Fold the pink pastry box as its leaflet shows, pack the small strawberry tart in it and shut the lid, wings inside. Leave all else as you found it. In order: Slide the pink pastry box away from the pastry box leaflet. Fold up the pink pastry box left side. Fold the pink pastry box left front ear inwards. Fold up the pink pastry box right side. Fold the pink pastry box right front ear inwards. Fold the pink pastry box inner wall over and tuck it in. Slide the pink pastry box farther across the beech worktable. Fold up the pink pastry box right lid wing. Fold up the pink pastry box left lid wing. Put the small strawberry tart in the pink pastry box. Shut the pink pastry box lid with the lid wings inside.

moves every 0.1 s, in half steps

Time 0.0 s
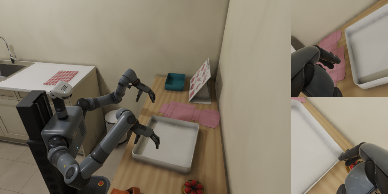C532 R494702459502600505599498489096t517487622i529606624m506607625r482607621e418693397 L492698560500600502400499505096t517513622i529394623m506393625r482393621e430721607

hold
R500498500 L500498500
R500490500e500492500 L500490500e500492500
R500482500e500482500 L500482500e500482500
R498472500e500472500 L498472500e500472500
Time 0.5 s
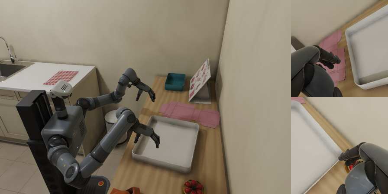C532 R494700459502600505599498489096t517487622i529606624m506607625r482607621e418691397 L492696560500600502400499505096t517513622i529394623m506393625r482393621e431719607

R498466500e500464500 L498466500e500466500
R500458500e500458500 L500458500e500458500
R500450500e502454502 L500450500e502452498
R500450500e502454502 L500448500e502452498
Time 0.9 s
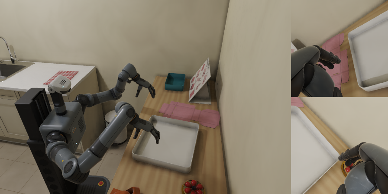C532 R494691459502600505599498489096t517487622i529606624m506607625r482607621e419682397 L492687560500600502400499505096t517513622i529394623m506393625r482393621e431710607

R500454500e502456502 L498452500e502454498
R500458500e500460500 L500458500e500458500
R498458500e500460500 L500460500e500460500
R498458500e500458500 L500458500e500460500
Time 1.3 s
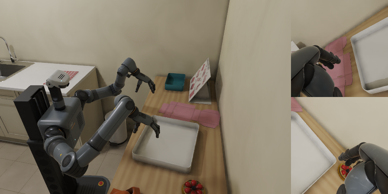C532 R494681459502600505599498489096t517487622i529606624m506607625r482607621e419673398 L492677560500600502400499505096t517513622i529394623m506393625r482393621e431701607

R500460500e500458500 L500460500e500460500
R500458500e500458500 L500458500e500460500
R500460500e500460500 L500460500e500460502
R500462502e500462500 L500462500e500462500
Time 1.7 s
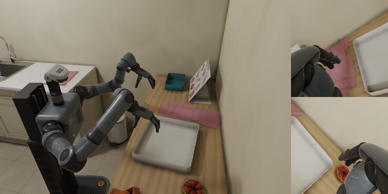C532 R494672459502600505599498489096t517487622i529606624m506607625r482607621e419664398 L492668560500600502400500505096t517513622i529394623m506393625r482393621e431692607

R500462500e500462500 L500462500e500462500
R500460500e500462500 L500462500e500462500
R498462500e500462500 L498462500e500462500
R498462500e500462500 L498462500e500462500
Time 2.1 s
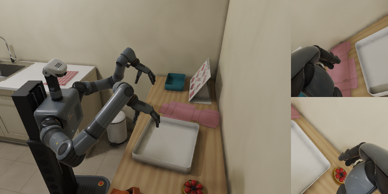C532 R494664459502600505599498489096t517487622i529606624m506607625r482607621e419656398 L492660560500600502400499505096t517513622i529394623m506393625r482393621e431684607

R500462500e500462500 L500462500e500462500
R500462500e500462500 L500462502e500462500
R500464500e500462500 L500462500e500462500
R500464500e500464500 L500464500e498464500
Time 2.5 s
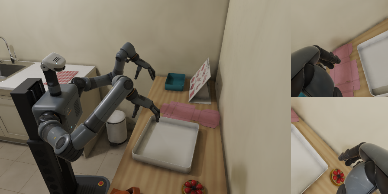C532 R494656459502600505599498489096t517487622i529606624m506607625r482607621e419648398 L492652560500600502400499505096t517513622i529394623m506393625r482393621e431676607

R500462500e500462500 L500462500e498462502
R500460500e500460500 L500460500e500460500
R500460500e500460500 L498460500e500460500
R498460500e500460500 L498460500e500460500
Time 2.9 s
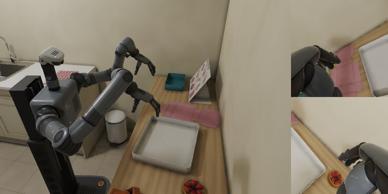C532 R494648459502600505599498489096t517487622i529606624m506607625r482607621e419639398 L492643560500600502400499505096t517513622i529394623m506393625r482393621e431667607

R498460500e500460500 L500460500e500460500
R500458500e500460500 L500460500e500460500
R500460500e500460500 L500460500e500460500
R500462500e500460500 L500460500e500462500
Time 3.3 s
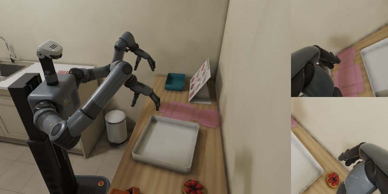C532 R494639459502600505599498489096t517487622i529606624m506607625r482607621e419631398 L492635560500600502400499505096t517513622i529394623m506393625r482393621e431659607

R500466500e498462498 L500464500e498464502
R500474500e499466496 L500474500e495470503
R500482500e498478498 L500484500e495480503
L498492500
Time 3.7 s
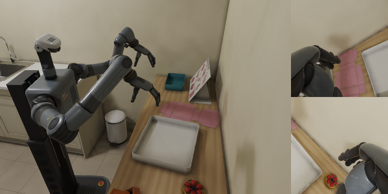C532 R494633459502600505599498489096t517487622i529606623m506607625r482607621e418624397 L492629560500600502400500505096t517513622i529394623m506393625r482393621e430652607

hold
R500498500
hold
L500498500
hold
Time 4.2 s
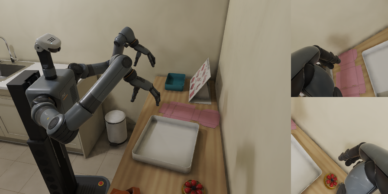C532 R494633459502600505599498489096t517487622i529606624m506607625r482607621e418624397 L492629560500600502400499505096t517513622i529394623m506393625r482393621e430652607

B499500504
B498500511
B496500522
R499498504 L497498504 B494500533
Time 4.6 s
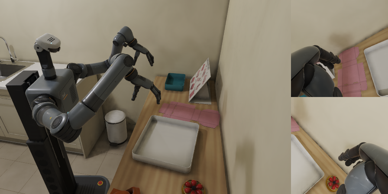C532 R495633464502600505600498493096t517487622i529606623m506607625r482607621e421624399 L489629565499600502400499501096t517513622i529394623m506393625r482393621e427652609

B493500543
R497498508 B491500551
L497500504 B490499558
B488499564
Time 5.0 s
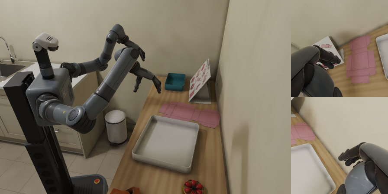C532 R495633488501600505600498509096t517487622i529606623m506607625r482607621e432624411 L474629587499600502401499485096t517513622i529394623m506393625r482393621e407652619

R498498500 B487499569
L498498502 B486499574
R498498502 B486499578
B486499581
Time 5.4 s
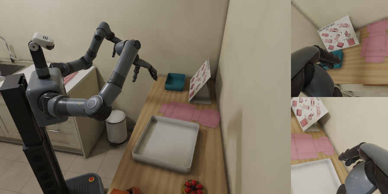C532 R490633520500600505595498531096t517487622i529606623m506607625r482607621e445624430 L446629612499600501407499464096t517513622i529394623m506393625r482393621e375652628

L498500500 B485499582
B485499583
B485499581
B486499578
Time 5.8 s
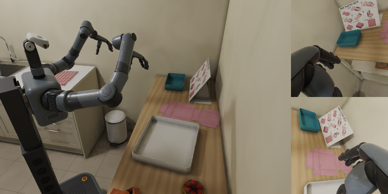C532 R476633553499600505585498553096t517487622i529606623m506607625r482607621e454624455 L412629631499600501418499442096t517513622i529394623m506393625r482393621e339652630

B486499575
B487499570
B488499564
B490499556
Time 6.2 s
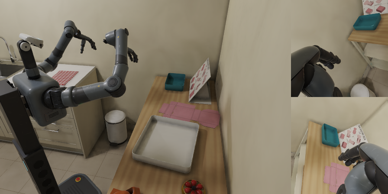C532 R458633577498600505572498569096t517487622i529606623m506607625r482607621e457624477 L379629640499600501432500427096t517513622i529394623m506393625r482393621e307652624

R503498496 B491499549
L504500499 B493499540
B494499531
R502502498 B496499521
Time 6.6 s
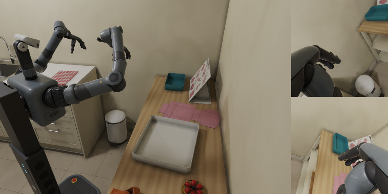C532 R448633588498600505564498576096t517487622i529606623m506607625r482607621e457624491 L363629642499600501440500420096t517513622i529394623m506393625r482393621e289652618

B498499512
R505500497 L504498499 B501499504
B507499500
B516499499
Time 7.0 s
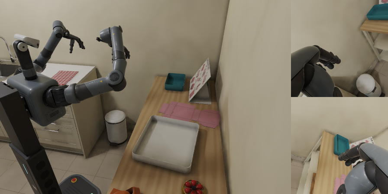C532 R447632589498600505563498577096t517487622i529606624m506607625r482607621e457624493 L361628643499600501441500419096t517513622i529394623m506393625r482393621e288652617

B525500501
B534500503
B542500504
B548500502
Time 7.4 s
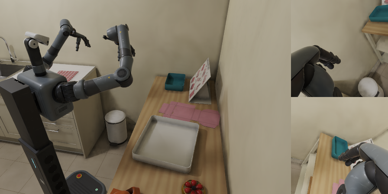C532 R456633603497600505563498577096t517487622i529606623m506607625r482607621e465624504 L371628656499600501441500419096t517513622i529394623m506393625r482393621e296652629

B553500502
B558500501
B562500501
B565500501
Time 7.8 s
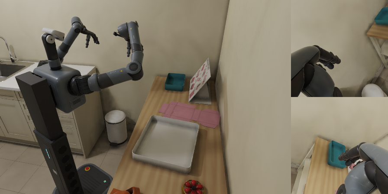C532 R471633623497600505563498577096t517487622i529606623m506607625r482607621e480624524 L386628677498600501441500419096t517513622i529394623m506393625r482393621e310652648

L502502502 B566500501
B565500500
R498500500 B563500500
B561500500
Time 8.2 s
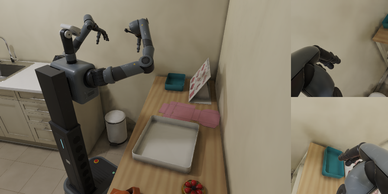C532 R488633646497600504563498577096t517487622i529606623m506607625r482607621e496624546 L402629700498600500441499419096t517513622i529394623m506393625r482393621e327652671

B557500500
B551500500
B544500500
B537500500
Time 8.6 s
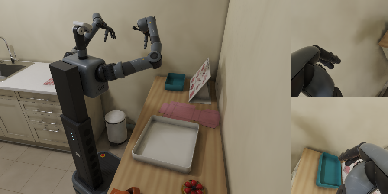C532 R501633663497600504563499577096t517487622i529606623m506607625r482607621e509624564 L415629717498600500441499419096t517513622i529394623m506393625r482393621e340652689

B530500500
B522500500
B512500500
B504500498
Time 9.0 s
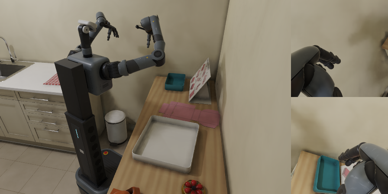C532 R505633670497600504563499577096t517487622i529606623m506607625r482607621e515624572 L420629724498600500441499419096t517513622i529394623m506393625r482393621e346652697

B501500492
B501500482
B501500471
R508502499 L508502501 B502500462
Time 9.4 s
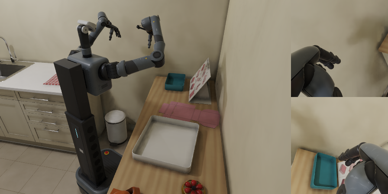C532 R508632665498600505566498575096t517487622i529606623m506607625r482607621e515624568 L425628722499600501438500422096t517513622i529394623m506393625r482393621e351652699

B504500454
L504500499 B505500447
R501500496 B505500441
L501498496 B505500435
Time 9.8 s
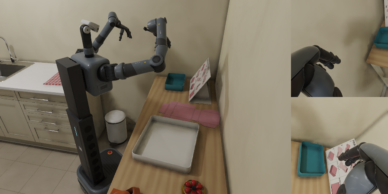C532 R524633643498600505579498562096t517487622i529606623m506607625r482607621e514624549 L452629715499600501425499434096t517513622i529394623m506393625r482393621e372652705

B505500430
B505500425
B506500421
B507500418
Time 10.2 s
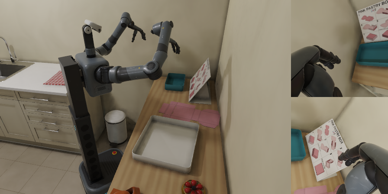C532 R538633613499600505590498543096t517487622i529606623m506607625r482607621e506624524 L484629698499600501412499452096t517513622i529394623m506393625r482393621e402652707

B507500417
B507500417
B506500418
B506500420
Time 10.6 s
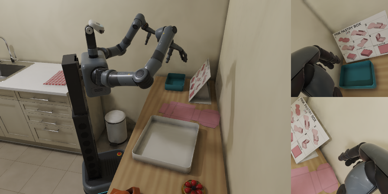C532 R544633577501600505598498519096t517487622i529606623m506607625r482607621e492624499 L513629673499600501403499475096t517513622i529394623m506393625r482393621e436652701

B506500423
B506500428
B506500433
B505500440
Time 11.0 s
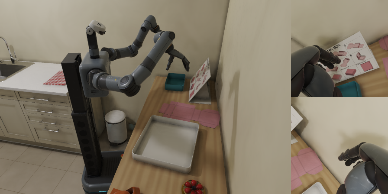C532 R542633546502600505600498498096t517487622i529606623m506607625r482607621e475624480 L532629646499600502400499496096t517513622i529394623m506393625r482393621e463652690

B504500447
B504500455
L497500504 B503500463
R499498504 L499500504 B502500472
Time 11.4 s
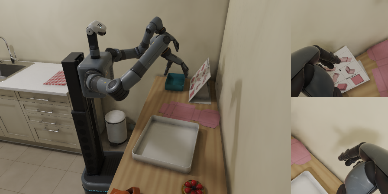C532 R538633527503600505599498486096t517487622i529606623m506607625r482607621e461624470 L541629629500600502400499509096t517513622i529394623m506393625r482393621e480652679

L499500504 B502500482
R501500506 L497500506 B501500492
R501500504
hold
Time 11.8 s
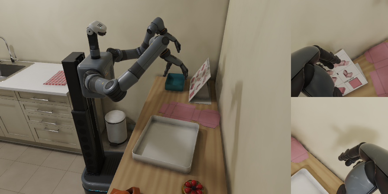C532 R537633525503600505599498483096t517487622i529606623m506607625r482607621e458624468 L542629626500600502401499511096t517513622i529394623m506393625r482393621e483652677

hold
hold
hold
hold
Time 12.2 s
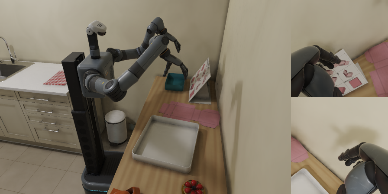C532 R537633525503600505599498483096t517487622i529606623m506607625r482607621e458624468 L542629626500600502401500511096t517513622i529394623m506393625r482393621e483652677

hold
hold
hold
R499502504502500500500
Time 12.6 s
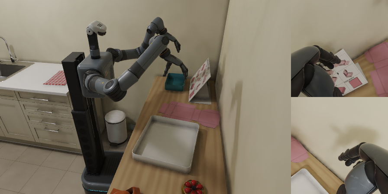C532 R537633525503600505599498483096t517487622i529606623m506607625r482607621e458624468 L542629626500600502401499511096t517513622i529394623m506393625r482393621e483652677

R500504512508502499500
R500508522516504501500e498504498
R498512532524504502500e495504495
R496514542532506504500e493508493
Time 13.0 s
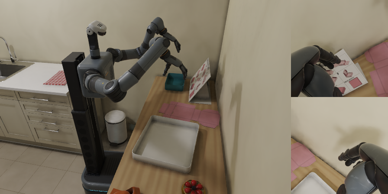C532 R537634531502598518598502481096t517487622i529606623m506607625r482607621e458625468 L542629626500600502401499511096t517513622i529394623m506393625r482393621e483652677

R492516553542510506500e495512493
R491516561549512509500e493516493
R488512567558516515500e492516490
R485506570565520520500e492518490
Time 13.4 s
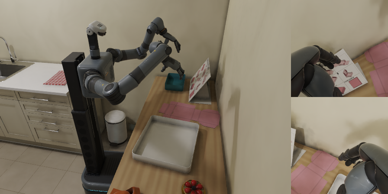C532 R535635547498584554595519474096t517487622i529606623m506607625r482607621e457627466 L542629626500600502401499511096t517513622i529394623m506393625r482393621e483652677

R482498574572526527500e492518490
R483494570579530537500e490522490
R486484567584534544500e486522487
R492476555590538555500e486522487
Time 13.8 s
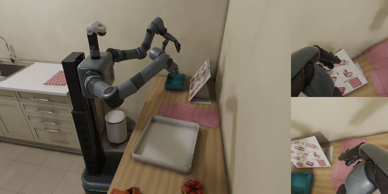C532 R533630563498539592577559477096t517487622i529606623m506607625r482607621e455631464 L542629626500600502401499511096t517513622i529394623m506393625r482393621e483652677

R498470542592542566500e484522487
R509470526594546574500e482524487
R521474510594548584500e482526487
R532480492595548593500e482522489
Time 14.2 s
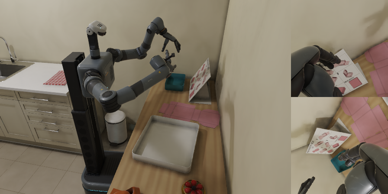C532 R539621566528478593527595514096t517487622i529606623m506607625r482607621e452636462 L542629626500600502401499511096t517513622i529394623m506393625r482393621e483652677

R543496475596548599500e482526489
R554514459595548603500e480526488
R556534447594548607500e480522488
R556558437592550608500
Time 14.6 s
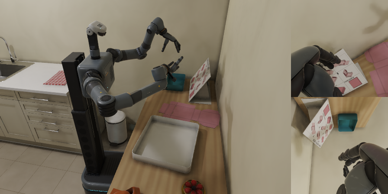C532 R553627553581469550477562575096t517487622i529606623m506607625r482607621e448641459 L542629626500600502401499511096t517513622i529394623m506393625r482393621e483652677

R553576432590550606500
R543596433587550603500
R530608434583550601500
R518616436578550596500
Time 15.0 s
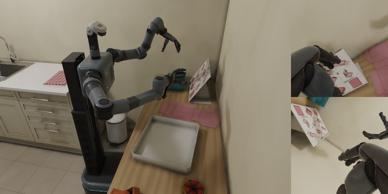C532 R560653537597522510492487599096t517487622i529606623m506607625r482607621e444645458 L542629626500600502401499511096t517513622i529394623m506393625r482393621e483652677

R505622442573552589500
R493622448567552581500
R482616454560550574500e485508495
R475608461553548567500e487502496
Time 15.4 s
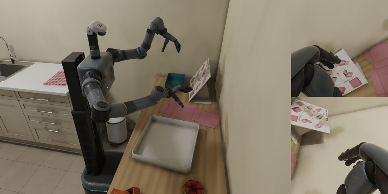C532 R555681527570572501546454575096t517487622i529606623m506607625r482607621e440648456 L542629626500600502401499511096t517513622i529394623m506393625r482393621e483652677

R469598468546544559500
R468588474539540552500
R469572478531534544500
R473556483524528535500
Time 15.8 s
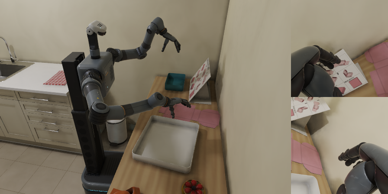C532 R547699523540591509580460545096t517487622i529606623m506607625r482607621e437649455 L542629626500600502401499511096t517513622i529394623m506393625r482393621e483652677

R478542488516522525500
R483528493509514516500
R491514496504508509500e502494500
hold
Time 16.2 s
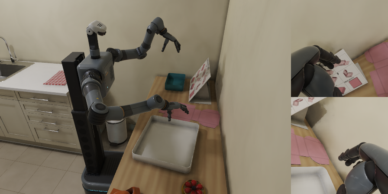C532 R544704522532594512588466534096t517487622i529606623m506607625r482607621e436650455 L542629626500600502401499511096t517513622i529394623m506393625r482393621e483652677

R500498500500500500500
hold
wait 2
Lm500513500r500505501
Lm500539491r502527499
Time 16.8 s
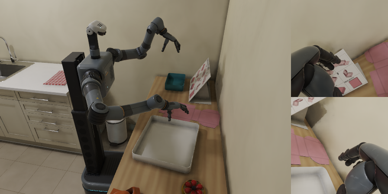C532 R544704522532594512588466534096t517487622i529606623m506607625r482607621e436649455 L542629626500600502401499511096t517513622i529394623m506402625r482397622e483652677

Li500501500m500556469r505559478
Lm500545455r504558453
Lm500522462r502533450
hold
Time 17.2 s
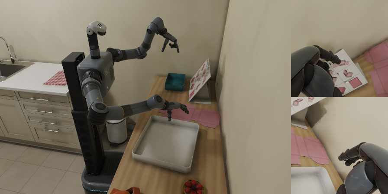C532 R544704522532594512588466534096t517487622i529606623m506607625r482607621e436649455 L542629626500600502401499511071t517513622i529395624m506455581r487460578e483652677

Lr500500490
Lr500500497
Lr500500498
Rm500487500r500495501
Rm500461491r502473499
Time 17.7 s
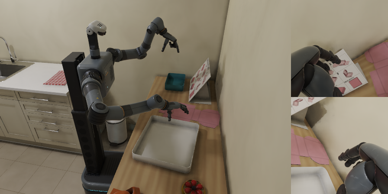C532 R544704522532594512588466534096t517487622i529606623m506598625r482603622e436649455 L542629626500600502401499511071t517513622i529395624m506456575r487460567e483652677

Ri500499500m500444469r505441478
Rm500455455r504442453
Rm500478462r502467449
hold
